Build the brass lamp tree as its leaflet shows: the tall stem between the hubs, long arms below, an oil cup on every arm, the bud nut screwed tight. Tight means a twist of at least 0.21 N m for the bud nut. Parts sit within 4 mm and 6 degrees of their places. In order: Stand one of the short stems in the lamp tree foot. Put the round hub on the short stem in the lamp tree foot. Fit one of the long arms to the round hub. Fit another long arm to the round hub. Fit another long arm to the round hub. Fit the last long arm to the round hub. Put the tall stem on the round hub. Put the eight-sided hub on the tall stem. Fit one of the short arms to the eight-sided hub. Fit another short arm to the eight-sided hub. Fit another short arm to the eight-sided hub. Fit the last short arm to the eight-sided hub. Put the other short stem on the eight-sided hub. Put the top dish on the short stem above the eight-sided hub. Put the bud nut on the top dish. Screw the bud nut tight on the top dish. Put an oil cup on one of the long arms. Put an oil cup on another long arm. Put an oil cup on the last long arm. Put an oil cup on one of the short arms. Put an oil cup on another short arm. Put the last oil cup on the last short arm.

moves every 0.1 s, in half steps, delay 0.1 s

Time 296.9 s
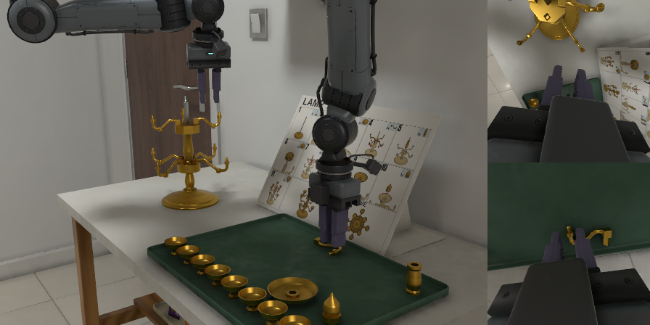C514 R542607502500600501445499584022e536475459 L480544571496598519599502511021e390495550

R501520498 L493498477498530493500
R500516500 L491500476497528489500
R500512500 L491500476496526486500
L493500475494526486500
R500502500 L491500474495526484505
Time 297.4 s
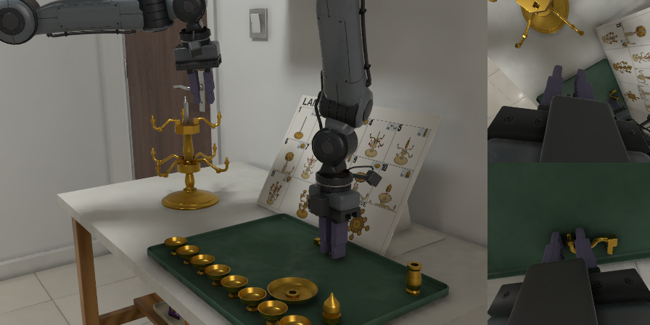C514 R542611502500600501445499584022e533477462 L478544565510598515598492483021e381495543

L491500474495526484500
L491500474495526484500
L493500475495526484500e480496437
L491498474495526484500
L491498476494526486500
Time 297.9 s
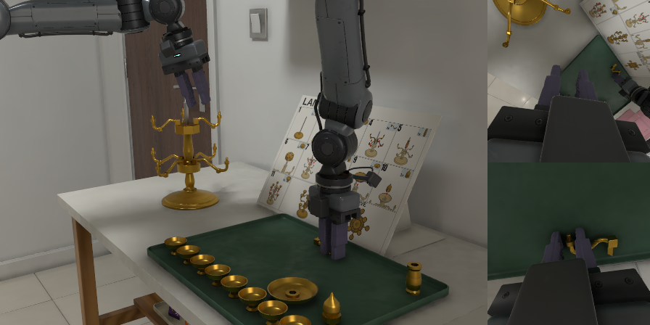C514 R542612502500600501445499584022e533477462 L476544558527596506590478462026e374495530

L491498476494524486500e507488431
L494500479495518488500
L493500487499514491503
L497500491497508495500e510496469
L497500495
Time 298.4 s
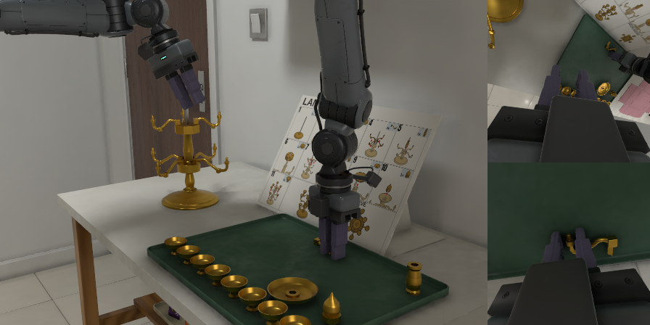C514 R542612502500600501445499584022e533477462 L473543552539592495576465446026e375492513

L501500498500500500497
hold
hold
L500500500
L500500500500500500505
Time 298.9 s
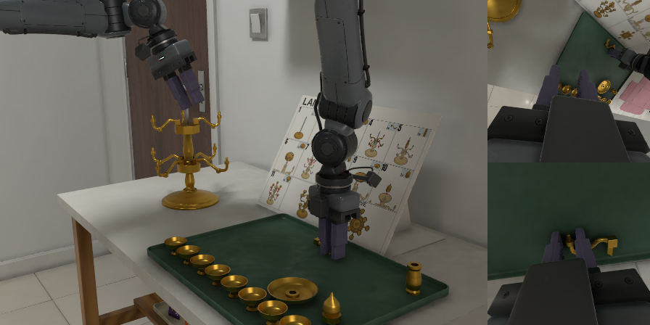C514 R542611502500600501445499584022e533477462 L473543552539592495576465446029e375492513

hold
hold
R500500500500500500478
hold
hold
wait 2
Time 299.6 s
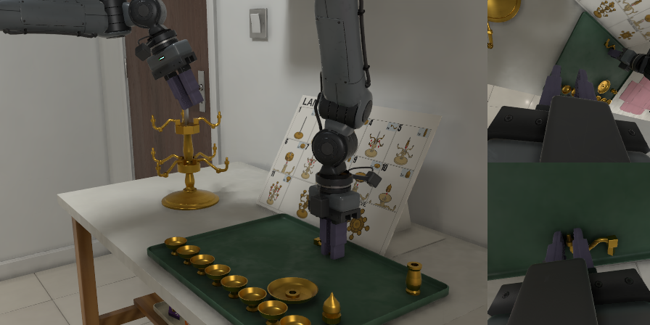C514 R542611502500600501445499584011e533477462 L473543552539592495576465446024e375492513

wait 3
R500498500
R500496500
R502486501
R502474501
R500462500
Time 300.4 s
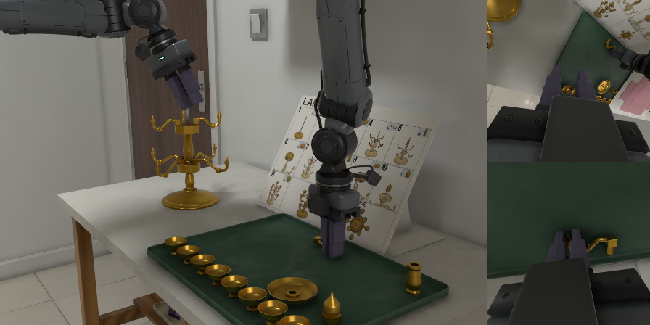C514 R542610502500600501445500584011e534476461 L473543552539592495576465446024e375492513

R496454501501500503500
R488454505500504506500
R482460509499508510500
R472464514500512515500
R464468516500516521500
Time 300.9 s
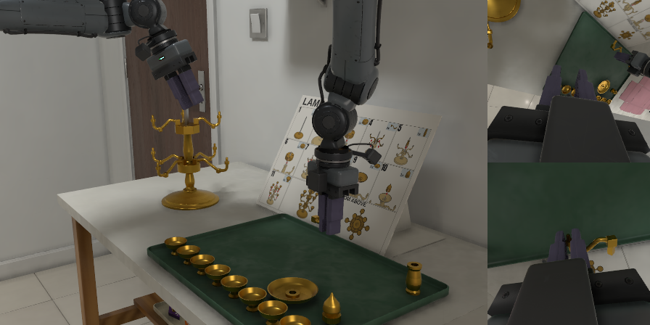C514 R540599503496600501448497585011e541470453 L473543552539592495576465446024e375492513

R457470516501520523500
R456472520501520523500
R456472520501520523500
R457470522501520523500
R458470520501518523500
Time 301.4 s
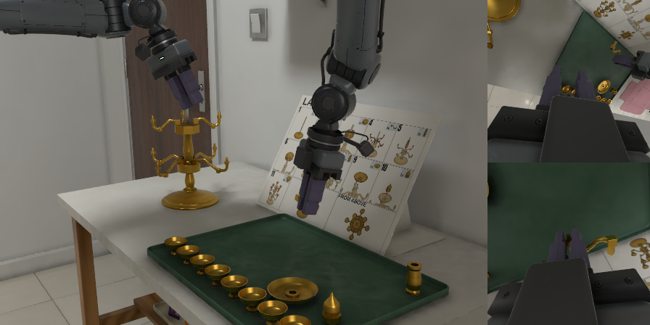C514 R527589509474596505468487594011e542469451 L473543552539592495576465446024e375492513

R456470520501518525500
R456472520501520525500
R458470520501520523500
R458468520499520523500
R458470520499520523500
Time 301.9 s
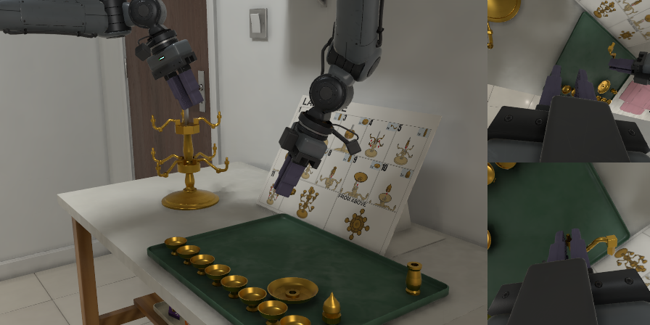C514 R515580514454588512490481598011e542470449 L473543552539592495576465446024e375492513

R458470520501520523500
R458470520501520523500
R460470521501518523500e497504489
R459468523503518524500
R460468521501520523500
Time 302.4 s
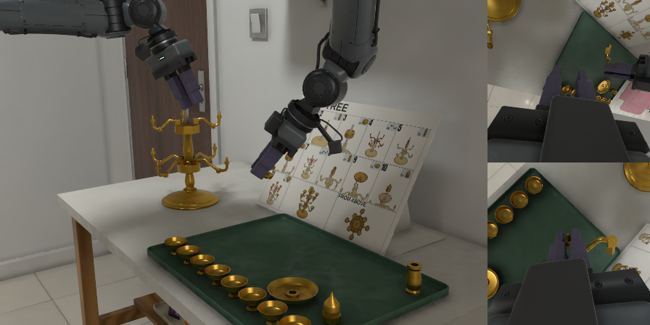C514 R505573520441577522511481598011e540471447 L473543552539592495576465446024e375492513

R458468520501520523500
R459468523501520523500
R459468523501520523500
R459470523501520523500
R459470523501520523500
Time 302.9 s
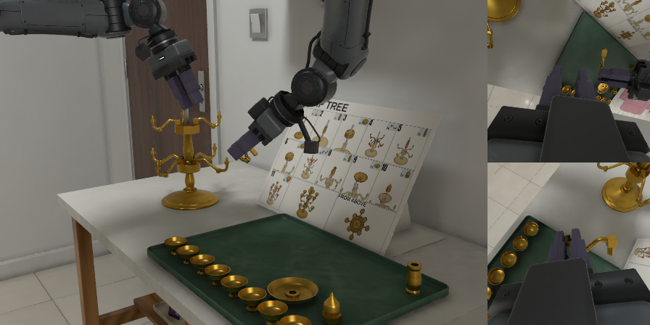C514 R493563527429561536535486593011e536475441 L473543552539592495576465446024e375492512

R461468524501520523500
R461468524501518523500
R461468524501518523500
R462472522502518521500
R462482522501514517500
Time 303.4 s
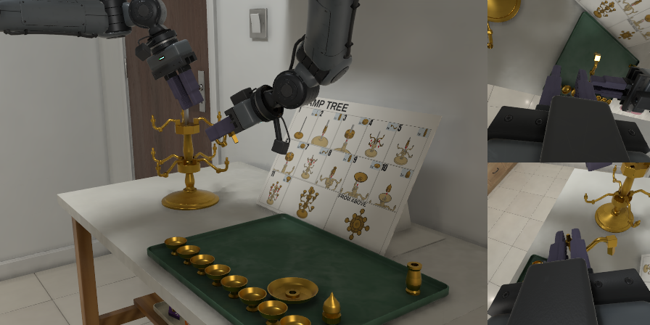C514 R483555533426546549552494585011e531478437 L473543552539592495576465446024e375492512

R463492524500510513500
R462502528502506507500
R464514527501504503500
R470514522
R476510516
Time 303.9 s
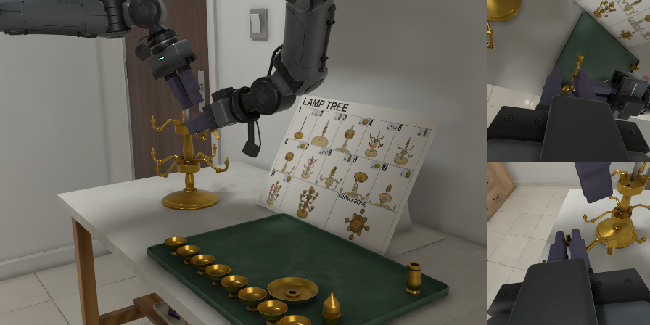C514 R472554540426538556560500580011e523484439 L473543552539592495576465446024e375492513

R487508508
hold
hold
hold
hold
hold
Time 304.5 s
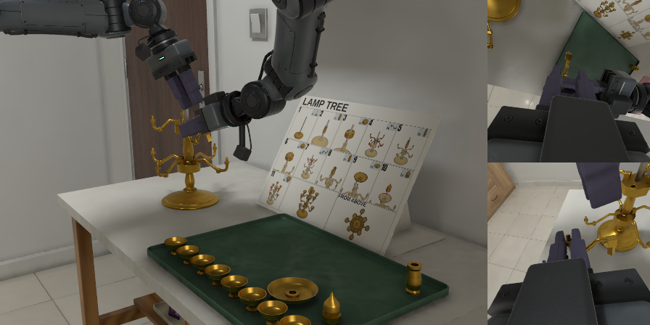C514 R469556542426538556560499580011e522485441 L473543552539592495576465446024e375492513

L502502501
L504508499
L507516498
L509524499501500498500
L511530497503500499500
L513532498
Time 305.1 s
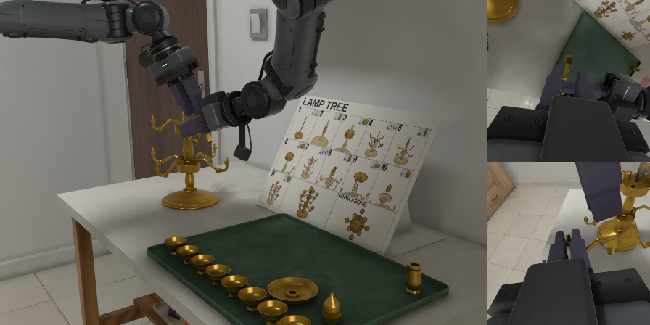C514 R469556542426538556560499580011e522485441 L475548551540592495576464445024e373493517

L513532498503498499500
L514532496
L509532497
L511524499501500498500
L506518500503500499500
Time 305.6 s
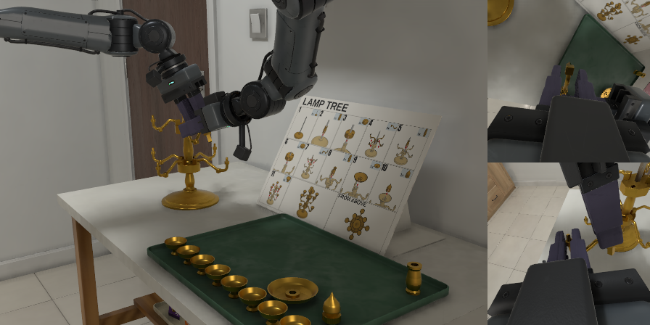C514 R469556542426538556560499580011e522485441 L479557551540591497576465446024e372494526

L503510497
L503504499
hold
hold
hold
L500500500500500500476
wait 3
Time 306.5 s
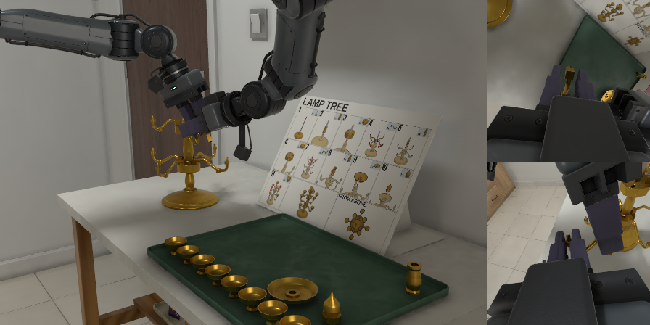C514 R469556542426538556560499580011e522485441 L480559550540591498576465445024e371494527

hold
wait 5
R500500500500500500514
R500500500500500500509
hold
hold
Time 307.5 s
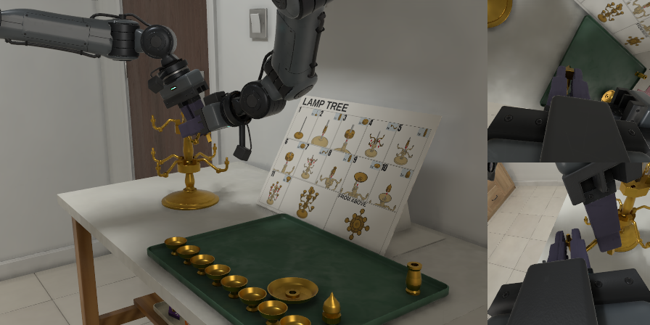C514 R469556542426538556560499580011e522485441 L480559550540591498576465445011e371494527

hold
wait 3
R502500501
R505498497
R511494493
R519492487500500500504
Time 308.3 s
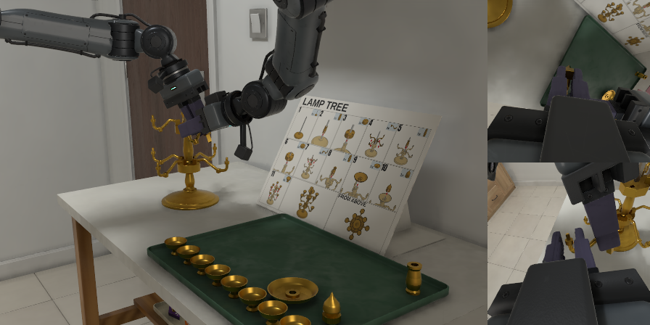C514 R470555542426538556560499580020e522484440 L480559550540591498576465445011e371494527

R527488481
R532484477
R536482473 L500498500500498500500
R536482473 L499498502499496502500
R527484479 L496496507502494507500
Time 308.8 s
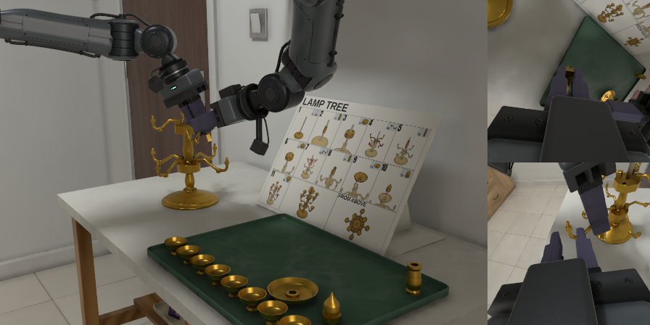C514 R479551536426538556560499580024e526481435 L479559551540592498577465446011e371494527

R521490486 L493490515505488510500
R511494493 L490486526506482514500
R505498497500500500503 L486482531509476519500
R503500499 L483480535509474524500
L482480536509472524500
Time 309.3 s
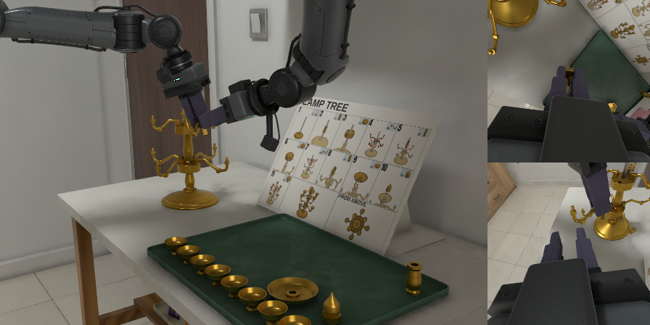C514 R483549533426538556560499580024e529478431 L477555556527596509588480458011e372495534

L485480533508472521500
R500500500500500500495 L485482535508472521500
L484484537505470518500
L486484540504468514500
L484488537502466507500
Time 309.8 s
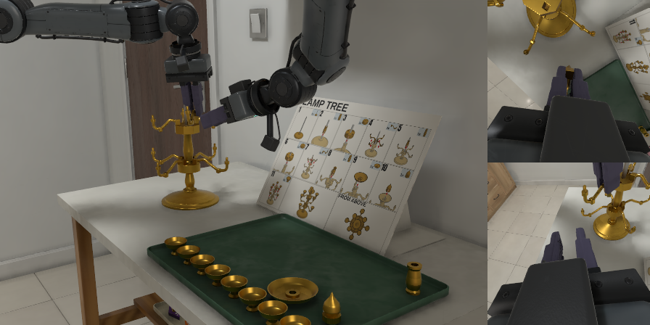C514 R483549533426538556560499580022e529478431 L472550567504598520599499484011e378494550

L486490540501464503500
L486494540499464502500
L488494540500466500500
L489502543500474500500
L487510542500482500500
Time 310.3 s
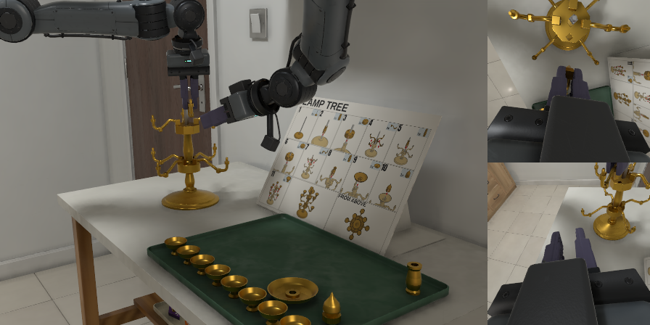C514 R483549533426538556560499580022e529478431 L468548579494598520598502519011e381494553

L490518539502490501500
L492524533
L497522524
L498518514
L498510506
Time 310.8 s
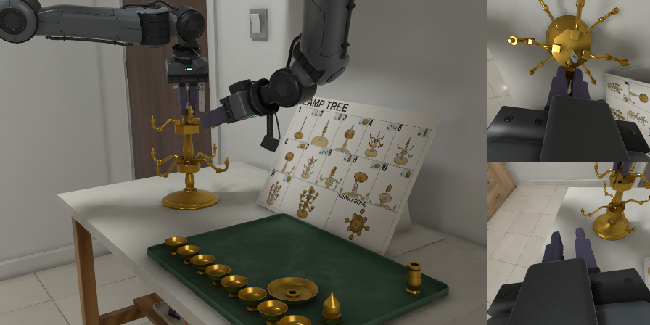C514 R483549533426538556560499580022e529478431 L466554587493598520597502523011e382494552

hold
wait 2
L502500501
L499502502
L499502502
L500502500
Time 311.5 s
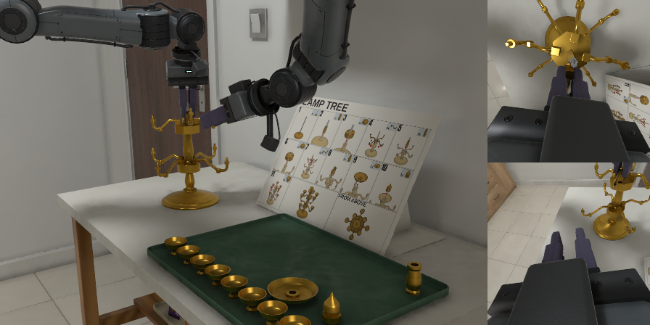C514 R483549533426538556560499580022e529478431 L466555587493598520597502523011e382494552

L500504500
L500504500
L500504500
L500504500
L500504500
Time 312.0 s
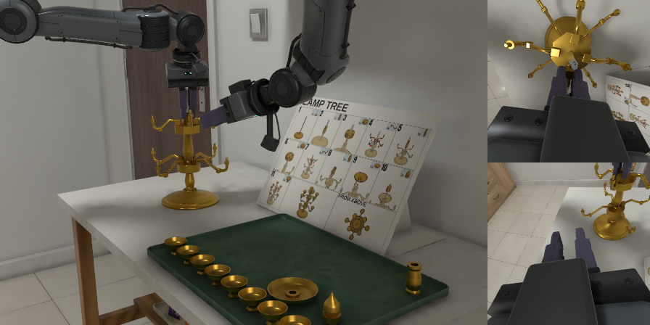C514 R483549533426538556560499580022e529478431 L466556587493598520597502523011e382494552

L500504500
L500506500
hold
L500504500
L500504500
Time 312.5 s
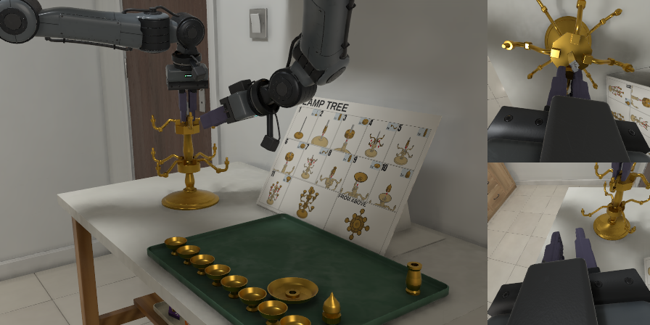C514 R483549533426538556560499580022e529478431 L466557587493598520597502523011e382495551

L500504500
L500504500
L500504500
L500504500
L500504500
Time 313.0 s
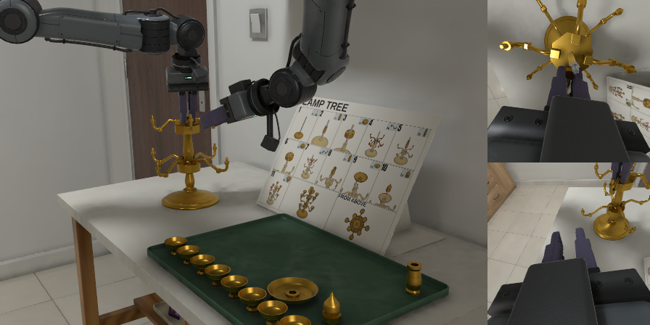C514 R483549533426538556560499580022e529478431 L466558587493598520597502523011e383495551

L500504500
L500504500
L500504500
L500504500
L500504500
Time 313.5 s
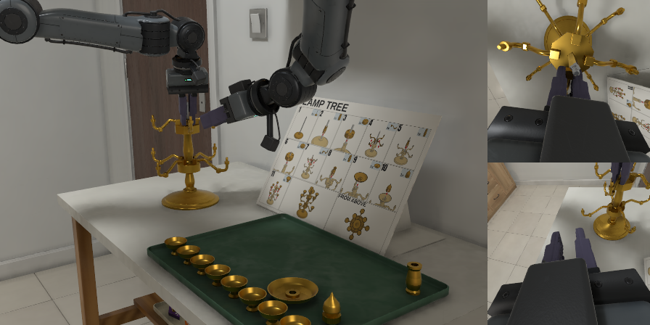C514 R483549533426538556560499580022e529478431 L466560587493598520597502523011e383495551

L500504500
L500504500
L500506500
L500500500
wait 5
L500500500500500500515
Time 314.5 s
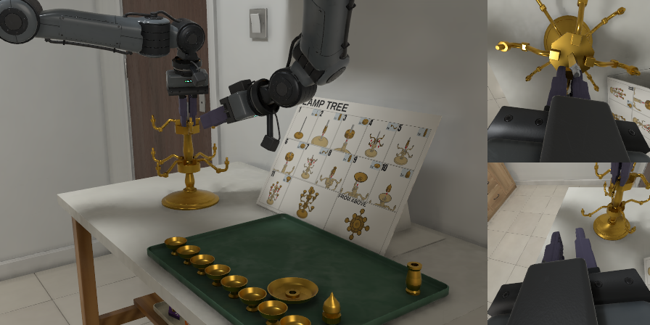C514 R483549533426538556560499580022e529478431 L466560587493598520597502523011e383495551

L500500500498500499510
hold
hold
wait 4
R503500499
R505502497500502500504 L500496500
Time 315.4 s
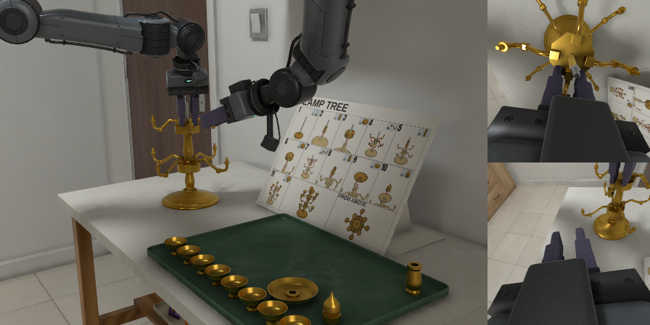C514 R483549533426538556560499580022e529478431 L466560587493598519597502523021e383495550

R514504490498508499500 L501488498
R525508481496514499503 L501480496
R539514470494520500500 L499472496
R549518465492524500503 L499466496502500501500
R552520460490528499500 L496468492502506501500
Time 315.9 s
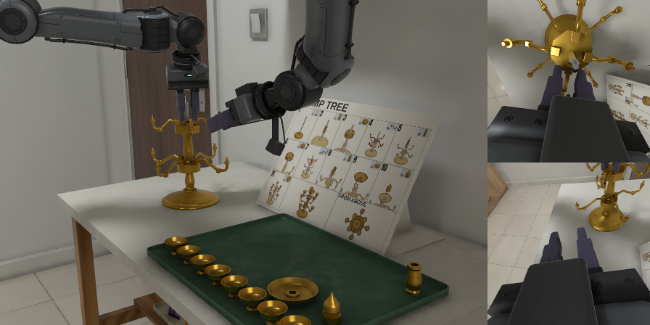C514 R488551528432540562568501573026e528476424 L466556587493598519597502523021e382495551

R555520456490530499503 L492470491504512499500
R558520455490530497500 L485478489506520500500
R557520457492528498504 L483484488506526500500
R555522456492528500500 L481486486506526500500
R557522457490530499500 L479486485508528500500
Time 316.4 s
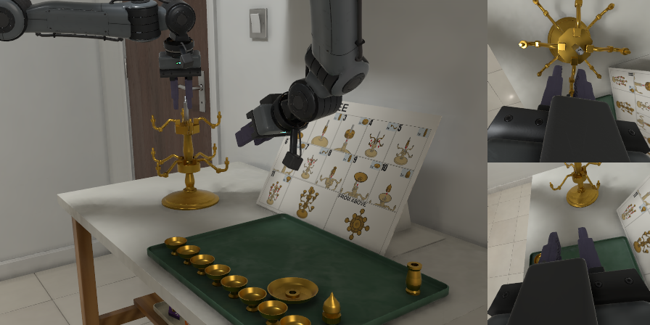C514 R506557515453548575586507550029e524469408 L463548584498597525600501506021e373492556

R557522457490530497500 L479488485508530500500
R555522456492530498503 L479488485508528500500
R556520455492530500500 L481488488508528500500
R556520455490528499500 L480488492509528499500
R556520455490528497500 L480490496508528496500
